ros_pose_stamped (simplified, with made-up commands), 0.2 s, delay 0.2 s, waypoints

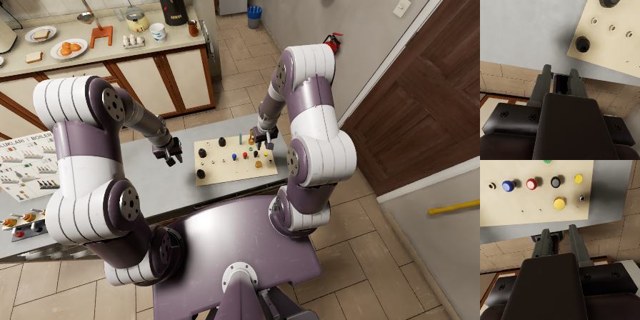R 393 -233 1029, 0 0 -100, 0 -100 0, 29. L 414 149 1046, -1 1 -100, 0 -100 -1, 29. Base. Camera 6 -19 1714, 45 -12 -89, -27 -96 0
right_pose: {position: {x: 0.3932, y: -0.2333, z: 1.0291}, orientation: {x: -1.000, y: 0.001, z: 0.001, w: 0.001}}
right_gripper: {position: 0.0291}
left_pose: {position: {x: 0.4144, y: 0.1489, z: 1.0461}, orientation: {x: -1.000, y: -0.002, z: 0.003, w: 0.003}}
left_gripper: {position: 0.0290}
base: {forward: 0.0000, left: 0.0000, turn_left: 0.000}

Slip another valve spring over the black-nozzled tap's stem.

right_pose: {position: {x: 0.3932, y: -0.2334, z: 1.0291}, orientation: {x: -1.000, y: -0.002, z: -0.002, w: -0.002}}
left_pose: {position: {x: 0.4131, y: 0.1490, z: 1.0466}, orientation: {x: -1.000, y: 0.003, z: -0.002, w: 0.001}}
base: {forward: 0.0000, left: -0.0281, turn_left: 0.000}
